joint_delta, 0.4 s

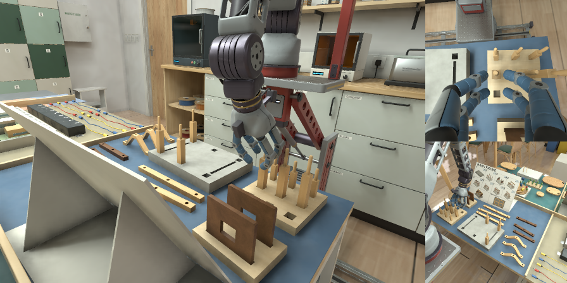R joints -21 54 105 14 46 -79, 613 197 113, -44 2 -90, 4 100 0, 26, tips 18 -21 147, 18 21 147, -18 20 147, -18 -20 146. Torso joints 520. Base. Camera 1093 470 356, -70 -62 -36, -67 74 3

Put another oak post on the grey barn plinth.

R499513497503490497499t500500500i500501500m500500500r500500500
